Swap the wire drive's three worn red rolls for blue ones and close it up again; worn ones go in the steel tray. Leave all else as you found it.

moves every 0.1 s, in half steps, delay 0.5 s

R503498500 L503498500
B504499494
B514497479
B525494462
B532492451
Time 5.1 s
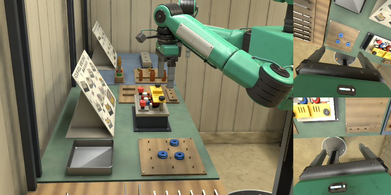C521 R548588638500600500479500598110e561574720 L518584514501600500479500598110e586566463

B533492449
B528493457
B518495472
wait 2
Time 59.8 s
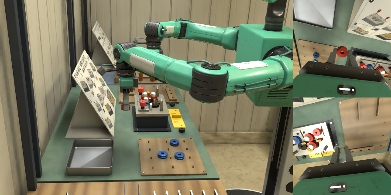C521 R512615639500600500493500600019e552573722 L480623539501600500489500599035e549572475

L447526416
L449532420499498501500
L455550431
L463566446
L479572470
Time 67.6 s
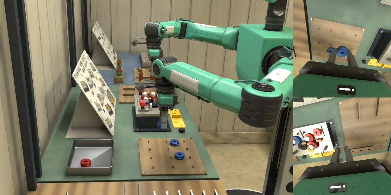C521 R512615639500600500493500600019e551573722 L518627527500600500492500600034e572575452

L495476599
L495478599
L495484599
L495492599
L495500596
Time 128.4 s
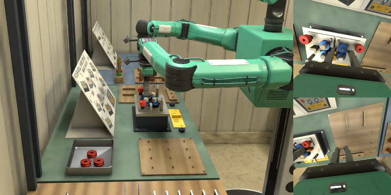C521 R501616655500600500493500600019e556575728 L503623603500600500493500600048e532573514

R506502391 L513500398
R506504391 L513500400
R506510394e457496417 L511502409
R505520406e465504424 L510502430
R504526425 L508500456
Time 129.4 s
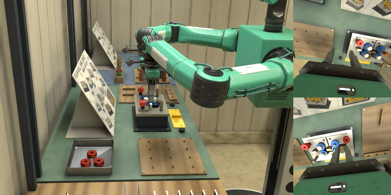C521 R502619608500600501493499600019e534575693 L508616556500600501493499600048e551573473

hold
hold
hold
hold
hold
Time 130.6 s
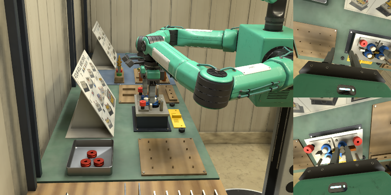C521 R502626605500600500493500600019e534578692 L508617555500600500493500600048e551573473

R501502501
R501506501
R501508501
R501508501
R501508501
R501510501
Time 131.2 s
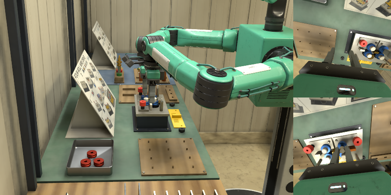C521 R502626605500600500493500600019e534579692 L508617555500600500493500600048e551573473

R501508501
R501508501
R501512501
R501516501
R501518501
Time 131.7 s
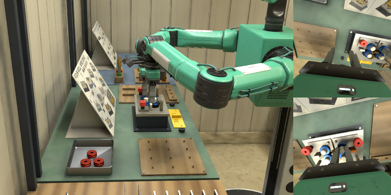C521 R502629605500600500493500600019e534580692 L508616555500600500493500600048e551573473

R500500500
hold
hold
hold
hold
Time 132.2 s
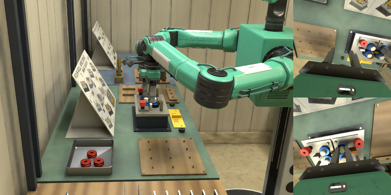C521 R502629605500600500493500600019e534580692 L508616555500600500493500600048e551573473

hold
R501498501
R501496501
R501494501
hold
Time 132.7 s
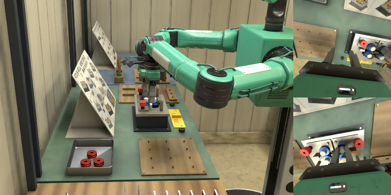C521 R502629605500600500493500600019e534580692 L508616555500600500493500600048e551573473

hold
R501498501
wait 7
R501498501500500500515
R501498501500500500513
hold
hold
R503494500
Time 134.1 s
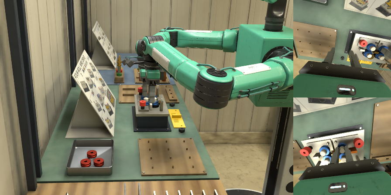C521 R502629605500600500493500600019e534580692 L508616555500600500493500600048e551573473

R503478500
R506458500
R523442499
R545438495500500500503
R573460489
R594484487500500500495
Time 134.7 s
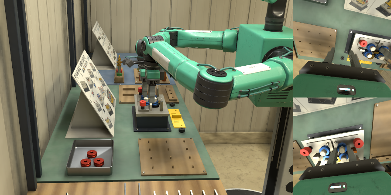C521 R502628605500600500493500600032e534579692 L508617555500600500493500600048e551573473

R603496486
R601504488
R593526488
R576552489
R549578494
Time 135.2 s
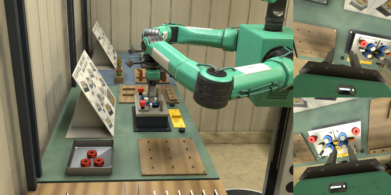C521 R514617603500600500493500600035e534574693 L508616555500600500493500600048e551573473

R525590499
R510586501
R504572501
R504552501
R503532500
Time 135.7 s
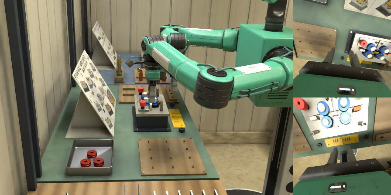C521 R537624600499600500493500600030e534580691 L508616555500600500493500600048e551573473

R501518501
R501510501
R501504501
hold
hold
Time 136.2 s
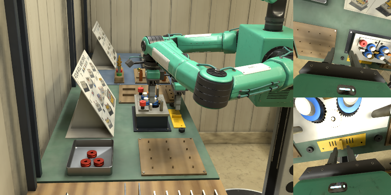C521 R539644600500600500493500600030e535590692 L508617555500600500493500600048e551573473

R503500500
R503512497
R504524496
R503528497
R503524500
R501516501
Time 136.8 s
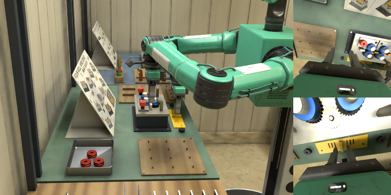C521 R539646600500600500493500600030e535591692 L508617555500600500493500600048e551573473

R501508501
R501504501
hold
hold
R501498501500500500470
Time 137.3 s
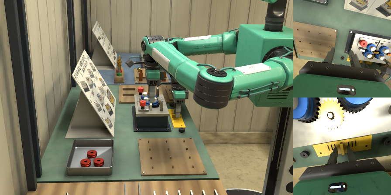C521 R540652599500600500493500600030e536595691 L508617555500600500493500600048e551573473

hold
hold
R503498500
hold
hold
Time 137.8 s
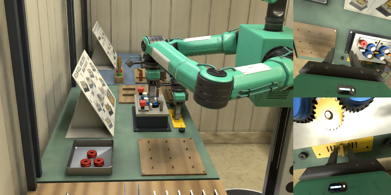C521 R539654599500600500493500600029e536595691 L508617555500600500493500600048e551573473

hold
R501478501
R501454501e494470500
R501426501
R501406501
R500394500
R500392500
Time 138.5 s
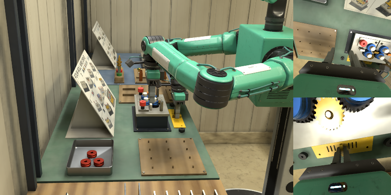C521 R539653599500600500493500600009e536594691 L508617555500600500493500600048e551573473

R490392499
R474400498
R445426498
R418460497
R412494498
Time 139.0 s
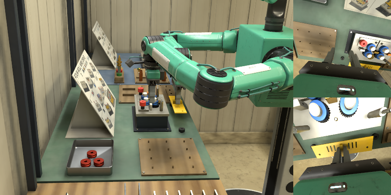C521 R539630599500600500493500600009e534580691 L508616555500600500493500600048e551573473

R423518497
R455528499
R483530501
R499522501
R504514501
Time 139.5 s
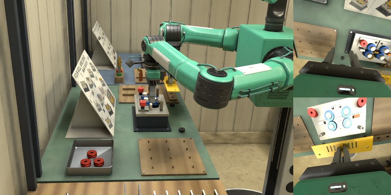C521 R525611598501600500493500600009e533572688 L508616555500600500493500600048e551573473

R503506500
R501502501
hold
hold
hold
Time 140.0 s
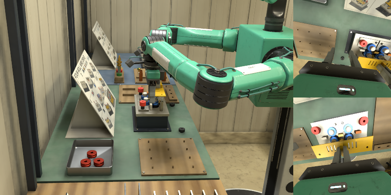C521 R516617597500600500493500600009e533575688 L508616555500600500493500600048e551573473

R501500501
R501502501
R501504501
R503506503
R503508503
R501510501
R501510501
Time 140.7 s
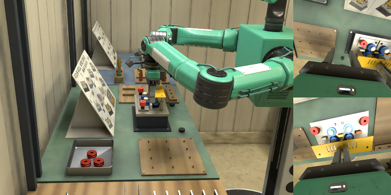C521 R516619598500600500493500600009e533576688 L508617555500600500493500600048e551573473

R503508500
R503508500
R501510501
R501510501
R501508501
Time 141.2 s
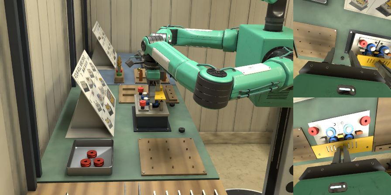C521 R516621598500600500493500600009e533577688 L508617555500600500493500600048e551573473

hold
hold
R501498501
hold
hold
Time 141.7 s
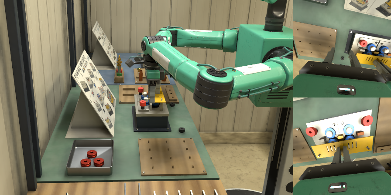C521 R516624598500600500493500600009e533579688 L508616555500600500493500600048e551573473

hold
R501498501500500500521 L517500505500500500490
R501496501 L531502507
R503482500 L544504511
R506466503 L554506515
R516454523 L563508517
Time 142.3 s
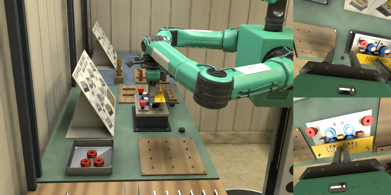C521 R516624598500600500493500600009e533579688 L508617555500600500493500600048e551573473

R527452550499500501508 L570510519
R541468573 L573514521
R550490590 L573520521
R555500597501500499500 L563532517
R553506596 L550546514e499522501
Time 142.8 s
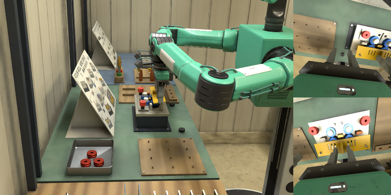C521 R517618599500600500493500600030e533576690 L520618558500600500493500600038e552574471

R550526587 L540558510e499528504
R545548578 L530562509e499534504
R532576554 L517562505e501534499
R517596529 L509560503e503532497
R507596510 L503548500
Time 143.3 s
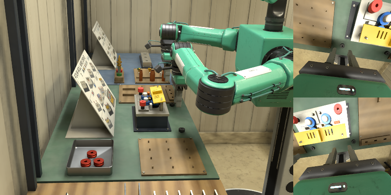C521 R530614623500600500493500600038e544575713 L537626562500600500493500600038e552578471

R504584501 L501534499
R503562500 L501524499
R501540501 L503516500
R503524500 L503512500
R503512500 L503508500
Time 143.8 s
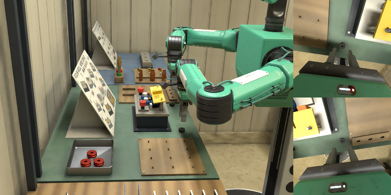C521 R537635635500600500493500600038e555586725 L541643564500600500493500600038e552586472

hold
hold
L500498500
hold
hold
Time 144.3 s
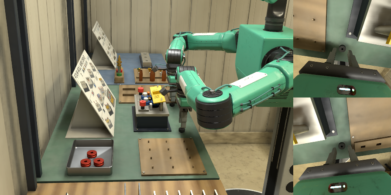C521 R537646635500600500493500600038e556592726 L541648564500600500493500600038e552589472

hold
R501500499
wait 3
R504512498 L503514500
R504528498 L503528500
R503530500 L503530500
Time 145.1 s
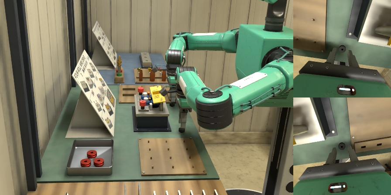C521 R537647635500600500493500600038e556592725 L541648564500600500493500600038e552589472

R503524500 L503524500
R503516500e500502500 L503516500
R503510500 L501510501
hold
hold
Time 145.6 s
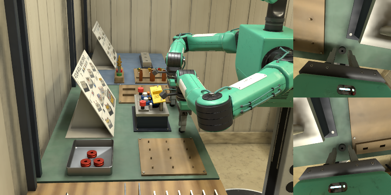C521 R537651635500600500493500600038e556594725 L541653564500600500493500600038e553592472

R500498500501500501462 L501498499500500500462
hold
hold
hold
hold
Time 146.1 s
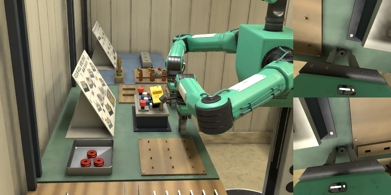C521 R537654635500600500493500600038e556595725 L541655564500600500493500600038e553593472

hold
R503478500 L503480500
R503456500 L503456500
R501428499 L503428500
R501408499 L501408499
R501394499499500499500 L501396499
R500392497 L500394500
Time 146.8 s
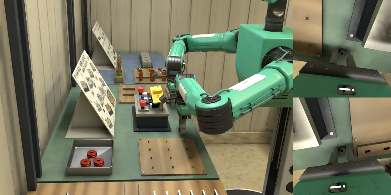C521 R537654635500600501493499600025e556594725 L541655564500600500493500600025e553592472

R490394490 L489396509e486442512
R477404478 L474404517
R452432458 L447430530
R433464443 L427462544
R428492442e456486435 L421492547
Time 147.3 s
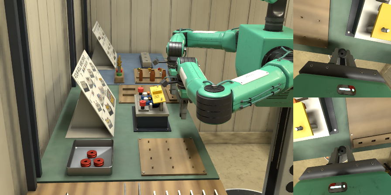C521 R537631635500600500493500600025e554583725 L541632564500600500493500600025e552580472

R437510450 L432512541e472504548
R462520467 L459522527e483508530
R485524484 L483524512e493512510
R498522496 L497522503
R501514499 L500512500
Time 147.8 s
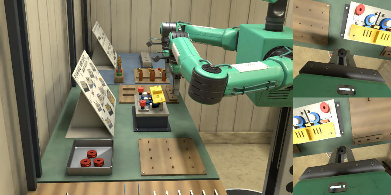C521 R525613625501600500493500600025e544575712 L528614572501600500493500600025e544572483

R501508501 L501506499
L503502500
hold
hold
hold
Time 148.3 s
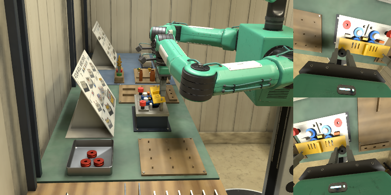C521 R517618619500600500493500600025e541576707 L520619576500600500493500600025e542574487

R503500500 L500500500
R503502500 L500502503
R503506500 L501506501
R503508500 L503508500
R503508500 L503508500
R503508500 L503508500
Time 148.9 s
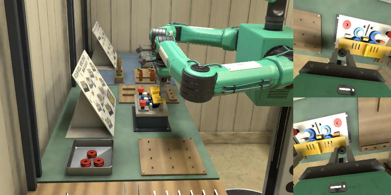C521 R517619619500600500493500600025e541576707 L520620576500600500493500600025e542574487

R501508501 L503510500
R501508501 L501508501
hold
R501500499
hold
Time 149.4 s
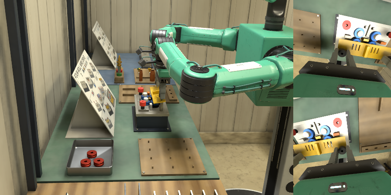C521 R518621619500600500493500600025e541577708 L519622577500600500493500600025e542575487

hold
R503500500500526500500 L503502503500532500500
R503500500500556500500 L503502503500568500500
R503500500500572500500 L503502503500588500500
R503500500500578500500 L503500503500596500500
R503500500500576500500 L503500503500594500500
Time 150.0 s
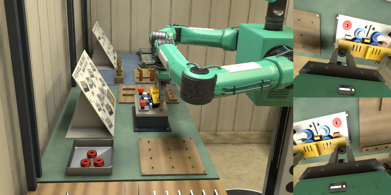C521 R517622619500600500493500600025e541578708 L519624576500600500493500600025e542576487

R503500500500556500514 L503502503500572500515
R500502500500488500509 L501502501500498500510
R500502500500420500500 L501502501500424500500e499498501
R501500501500388500500 L501500499500390500500
R503498500501382501500 L501498499500382500500
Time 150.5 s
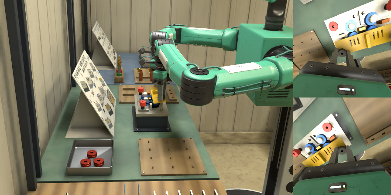C521 R517622619500600500548500588025e541579708 L519624576500600500557500582025e542577487

R503498500500382503500 L501496499501382501500
R503498500500382500500 L503498500501382501500
R503498500500384500500 L503498500500382500500
R501498499500400500485e499496499 L501498501500398500485e497492500
R501500501500482500500 L501500501500482500500
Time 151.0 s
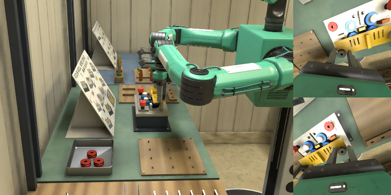C521 R517623619500600500503500600034e541580707 L519624577500600500521500598035e542576487

R501498501500570500500 L503498500500570500500
R501498501500610500500 L501498501500610500500
R501498501500618500500 L501498501500618500500
R501498501500618500494 L501498501500618500493
R501498501500618500500e498496496 L501498501500618500504
